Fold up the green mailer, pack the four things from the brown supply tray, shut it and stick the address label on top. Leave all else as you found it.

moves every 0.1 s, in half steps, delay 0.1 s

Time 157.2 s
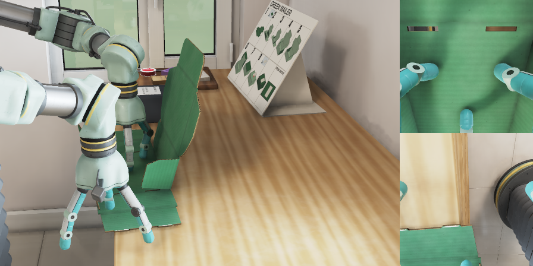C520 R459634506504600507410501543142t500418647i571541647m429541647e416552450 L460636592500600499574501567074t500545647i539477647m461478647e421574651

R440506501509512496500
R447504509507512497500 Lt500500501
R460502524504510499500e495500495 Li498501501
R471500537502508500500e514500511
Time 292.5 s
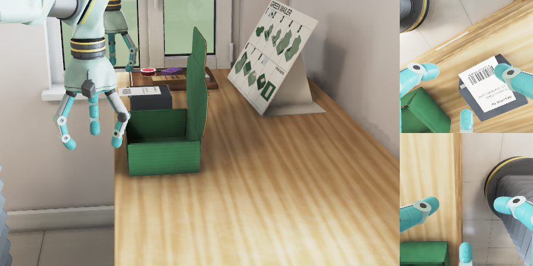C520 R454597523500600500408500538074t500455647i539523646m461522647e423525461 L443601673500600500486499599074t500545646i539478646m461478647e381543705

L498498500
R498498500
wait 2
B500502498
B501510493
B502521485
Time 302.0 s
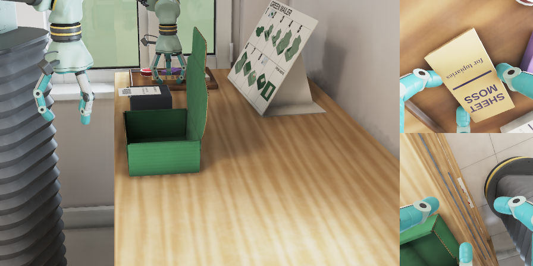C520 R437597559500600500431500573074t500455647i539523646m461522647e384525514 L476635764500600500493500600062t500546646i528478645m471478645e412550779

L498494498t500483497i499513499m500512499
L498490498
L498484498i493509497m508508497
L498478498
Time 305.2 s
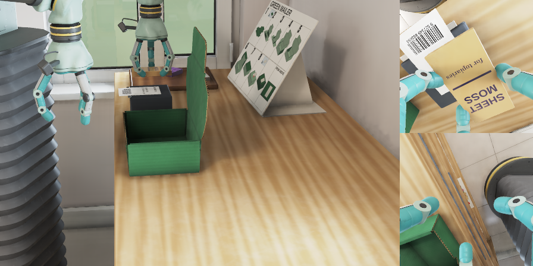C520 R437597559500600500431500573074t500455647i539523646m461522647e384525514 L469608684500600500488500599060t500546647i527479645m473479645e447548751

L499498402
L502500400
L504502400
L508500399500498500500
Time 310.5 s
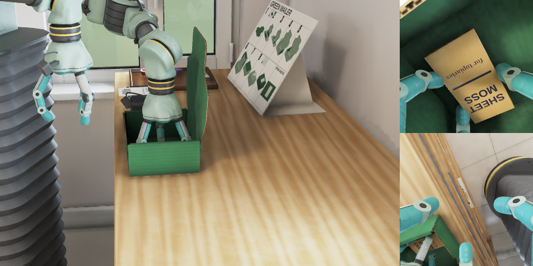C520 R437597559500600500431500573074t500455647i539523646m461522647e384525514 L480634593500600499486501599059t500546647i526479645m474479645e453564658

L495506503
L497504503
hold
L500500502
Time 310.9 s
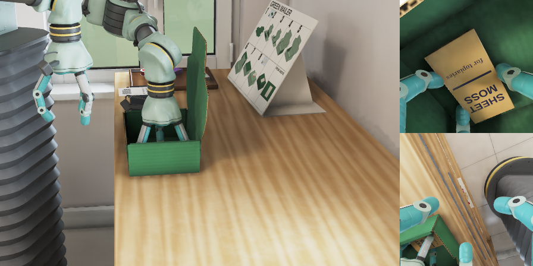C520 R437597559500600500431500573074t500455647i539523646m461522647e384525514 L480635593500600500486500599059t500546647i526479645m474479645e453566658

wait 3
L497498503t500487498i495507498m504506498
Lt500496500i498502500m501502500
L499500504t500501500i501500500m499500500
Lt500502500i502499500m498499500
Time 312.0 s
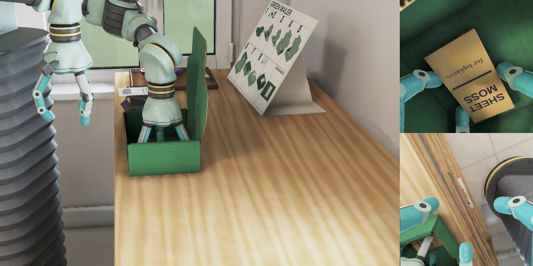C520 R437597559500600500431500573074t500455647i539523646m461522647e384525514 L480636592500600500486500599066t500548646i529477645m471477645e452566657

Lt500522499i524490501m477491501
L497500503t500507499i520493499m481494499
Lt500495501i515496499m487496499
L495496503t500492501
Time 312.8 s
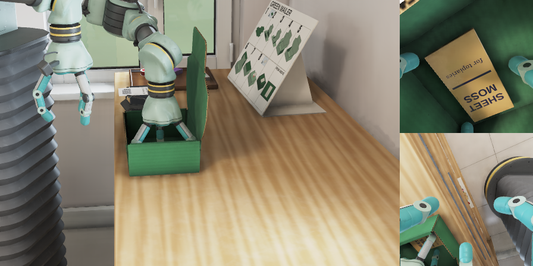C520 R437597559500600500431500573074t500455647i539523646m461522647e384525514 L480635593500600500486500599117t500562647i559467646m439466646e453565658

L497452503t500504500i497501500m503501500
L497442505t500499500i492504500m508504500
L497436505t500501500i500500499m501500500
L496432509
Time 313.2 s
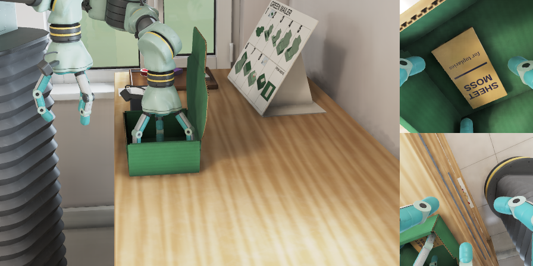C520 R437597559500600500431500573074t500455647i539523646m461522647e384525514 L480628593500600499486501599106t500561647i552470647m447470647e454561659

L497428516
L490432535500498500500t500501500i502499500
L483440558500496500500
L477454585500494500500
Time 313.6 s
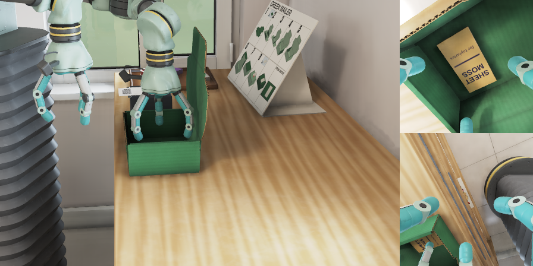C520 R437597559500600500431500573074t500455647i539523646m461522647e384525514 L480617595500600499486501599108t500562647i553469646m446469647e457554662

L475466605500492502500
L475476615500490502500
L475484615500488502500
L479490614502486500500
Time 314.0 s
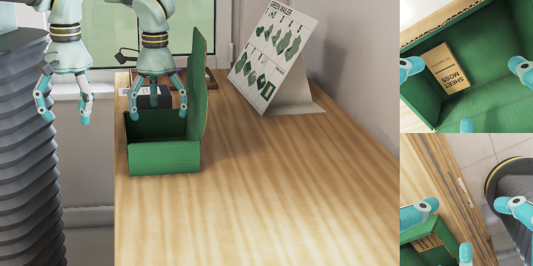C520 R437597559500600500431500573074t500455647i539523646m461522647e384525514 L476611610501600499481501598108t500562647i554469647m446469647e462551680

L483496615502486500500
L487498616502486500500
L486500618500486502500
L484500617500486502500
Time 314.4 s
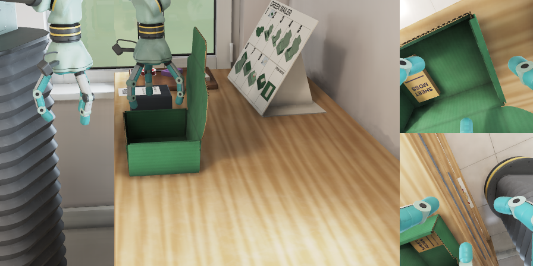C520 R437597559500600500431500573074t500455647i539523646m461522647e384525514 L473610629501600499474501596108t500562647i554469647m446469647e464552699

L482500617500484502500
L480498617502486502500
L478496618502486500500
L478496616502486500500
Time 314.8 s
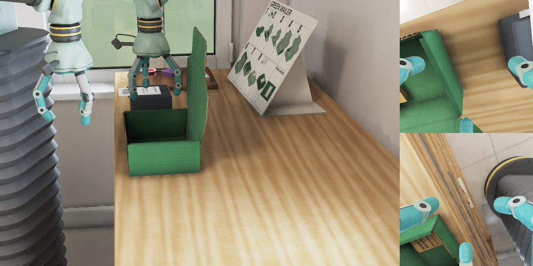C520 R437597559500600500431500573074t500455647i539523646m461522647e384525514 L471610648500600499465501594108t500562647i554469647m446469647e461553718

L481498615500484500500
L487500614500482500500
L496498612500478502500
L508498612502474502500
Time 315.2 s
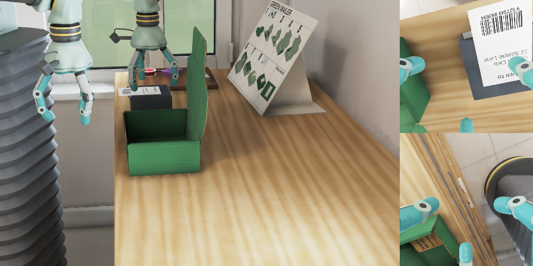C520 R437597559500600500431500573074t500455647i539523646m461522647e384525514 L468610667501600499457501590108t500562647i554469647m446469647e455553737

L518496615502470500500
L526498616502466500500
L529500619500464500500
L528502617500464500500
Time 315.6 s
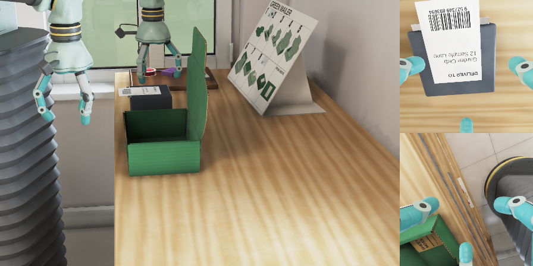C520 R437597559500600500431500573074t500455647i539523646m461522647e384525514 L470610686500600500443500582108t500562647i554469647m446469647e445552752

L526504614500464500500
L524504612500464500500
L526504614500464500500
L526502616502464500500
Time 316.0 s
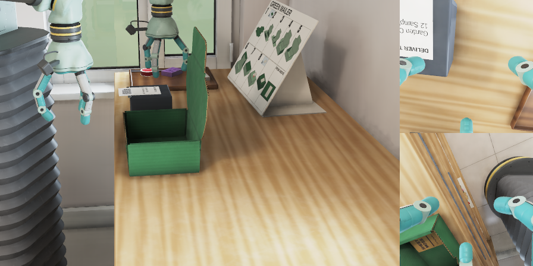C520 R437597559500600500431500573074t500455647i539523646m461522647e384525514 L475611706500600499427500568108t500562647i554469647m446469647e435552764

L528500615502464498500
L526498614502464498500
L526500616500464498500
L522502615500464500500
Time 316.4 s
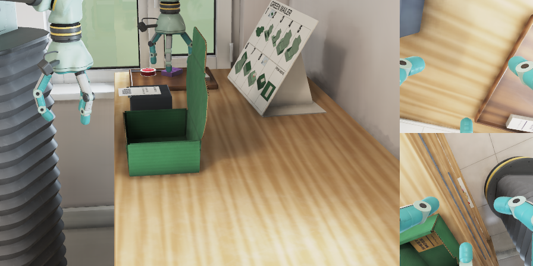C520 R437597559500600500431500573074t500455647i539523646m461522647e384526514 L480612725500600499414500552108t500562647i554469647m446469647e427551771

L519504609500464500500
L520506597500466500500e483492511
L522510585502466498500
L524512575502468498500
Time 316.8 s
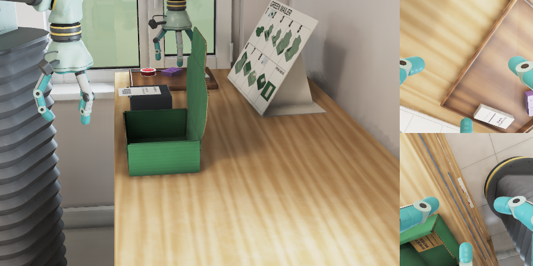C520 R437597559500600500431500573074t500455647i539523646m461522647e384525514 L484613744500600499406500533108t500562647i554469647m446469647e421550775

L526516569502468498500
L525514563500470500500
L525514561500470500500
L525516561500470500500
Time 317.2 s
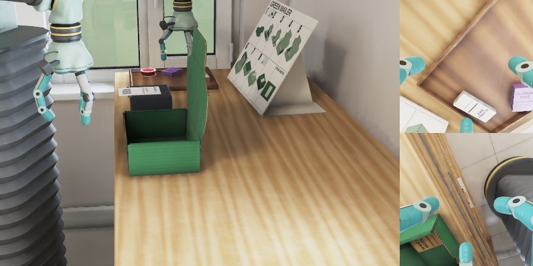C520 R437597559500600500431500573074t500455647i539523646m461522647e384525514 L489615756500600499401500515108t500562647i554469647m446469647e421550775

L525518561500468498500
L525518563502468498500
L525516563502470498500
L524518560502472500500
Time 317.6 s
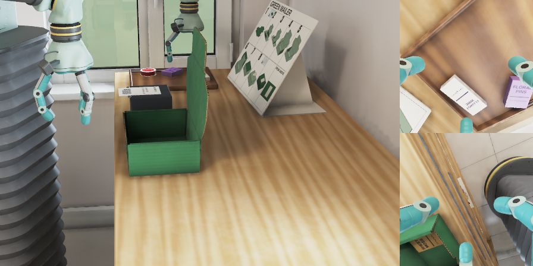C520 R437597559500600500431500573074t500455647i539523646m461522647e384525514 L494619766500600499400500497108t500562647i554469647m446469647e424552773

L519520553500476500500
L513524542500482500500
L505524532
L499522522
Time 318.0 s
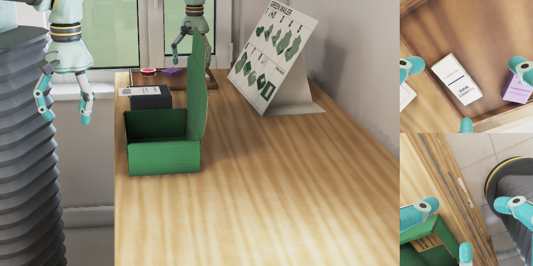C520 R437597559500600500431500573074t500455647i539523646m461522647e384525514 L498623776499600499402499482108t500562647i554469647m446469647e428554769

L497518516502498498500
L496510507
hold
hold
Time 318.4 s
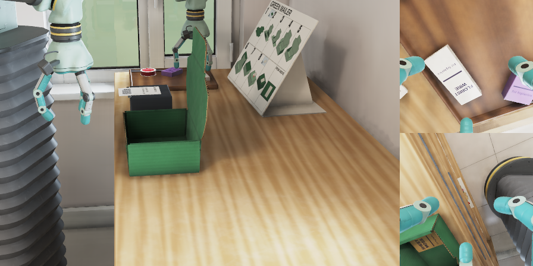C520 R437597559500600500431500573074t500455647i539523646m461522647e384525514 L498627779500600500402500480108t500562647i554469647m446469647e429556768

hold
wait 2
L497496495
hold
hold
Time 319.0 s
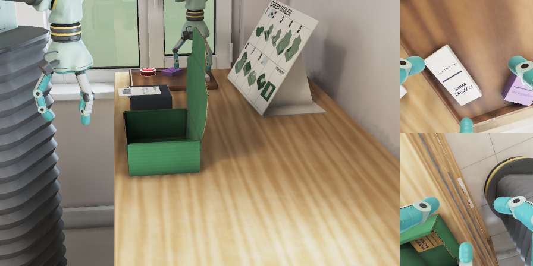C520 R437597559500600500431500573074t500455647i539523646m461522647e384525514 L498627779500600500402500480108t500562647i554469647m446469647e429556769

hold
L497500495t500504500i504498500m497498500
L495504495t500508500i507496500m493496500
L493510494500498500500
L493514494
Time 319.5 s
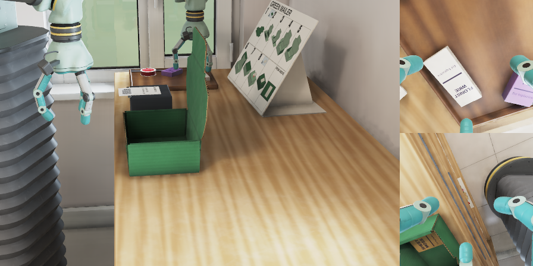C520 R437597559500600500431500573074t500455647i539523646m461522647e384525514 L498627779500600500402500480115t500566647i557467647m443467647e429556769

L493516494
L493516492500498500500
L495514495
L495510495
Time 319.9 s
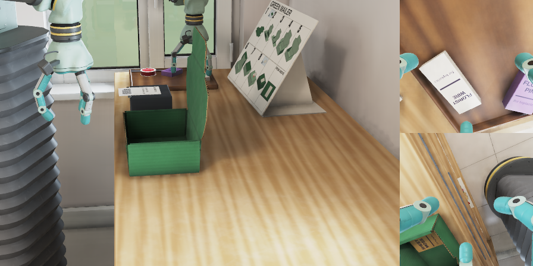C520 R437597559500600500431500573074t500455647i539523646m461522647e384525514 L497630778500600500402500479124t500570647i560465647m440465647e428557769

L497510497
L496510499
L496510499
L496510501
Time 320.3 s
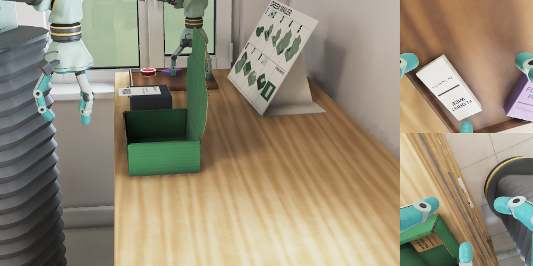C520 R437597559500600500431500573074t500455647i539523646m461522647e384525514 L497633778500600500402500479124t500570647i560465647m440465647e428558768

L496506499
L498504500
hold
hold
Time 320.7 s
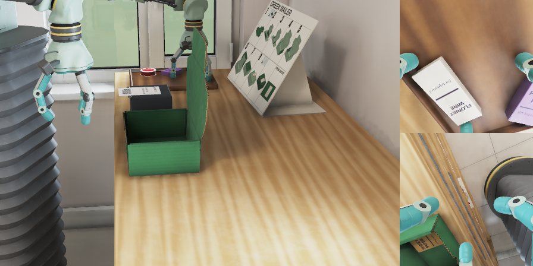C520 R437597559500600500431500573074t500455647i539523646m461522647e384525514 L497635778500600500402500479124t500570647i560465647m440465647e428559768

hold
Lt500495500i496502500m502501500
L496496499t500494500m503502500
Li496502500
Li496503500m503502500
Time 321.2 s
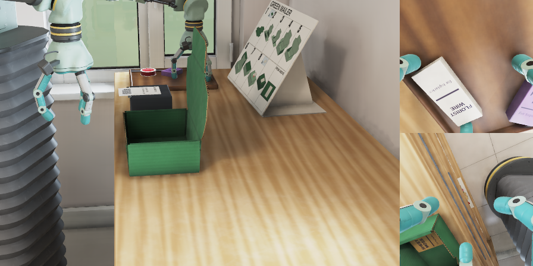C520 R437597559500600500431500573074t500455647i539523646m461522647e384525514 L497635778500600500402500479116t500565647i557467647m442467647e429559768

L496496499t500499500i496503500m503502500
Lt500499500i496503500m503502500
Lt500498500i495502500m503502500
Lt500497500i499500500m500499500
Lt500497500
Lt500497500
Lt500497500m500499500
